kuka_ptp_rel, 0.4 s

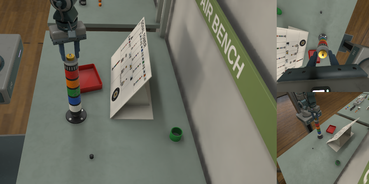R joints -8 5 -23 125 2 51 55, 410 -91 339, 0 0 -100, -95 -32 0, 38. Torso joints 605. Base. Camera 499 -909 1000, 15 68 -72, 99 -12 9

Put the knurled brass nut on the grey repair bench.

PTP_REL {A1 -1.89, A2 -0.03, A3 -2.13, A4 -0.05, A5 0.43, A6 0.15, A7 23.31}
GRIP(0.0)
